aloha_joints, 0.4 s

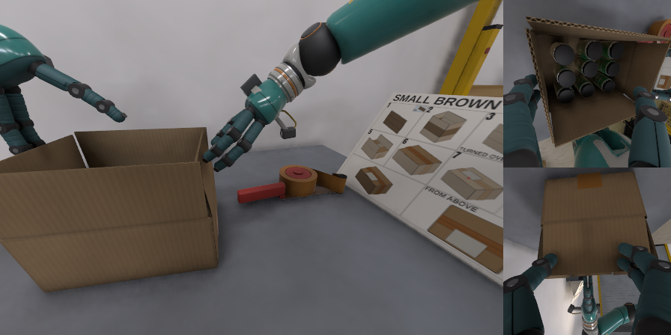R joints 100 38 -102 73 -20 45 9, 506 63 963, -14 74 -66, -99 -17 2, 86, tips 0 -52 146, 12 51 147, -12 51 147. L joints 67 79 -53 96 -69 76 -50, 476 282 997, 6 -41 -91, 15 -90 42, 126, tips 0 76 146, 12 -74 146, -12 -74 146. Torso joints 485. Base. Head 0 26. Camera 201 0 1072, 90 0 -44, 0 -100 0
[1.175, 1.374, -0.929, 1.674, -1.209, 1.326, -0.876, 1.00, 0.000, 0.076, 0.146, 0.012, -0.074, 0.146, -0.012, -0.074, 0.146, 1.737, 0.666, -1.774, 1.281, -0.345, 0.785, 0.155, 0.68, 0.000, -0.052, 0.146, 0.012, 0.051, 0.147, -0.012, 0.051, 0.147, 0.485, 0.000, 0.000, 0.000, -0.002, 0.452]

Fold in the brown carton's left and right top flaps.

[1.232, 1.239, -0.992, 1.669, -1.337, 1.316, -0.743, 1.00, 0.000, 0.075, 0.145, 0.012, -0.074, 0.146, -0.012, -0.074, 0.146, 1.784, 0.511, -1.829, 1.216, -0.383, 0.724, 0.256, 0.68, 0.000, -0.052, 0.145, 0.012, 0.051, 0.147, -0.012, 0.051, 0.147, 0.485, 0.000, 0.000, 0.000, -0.001, 0.452]
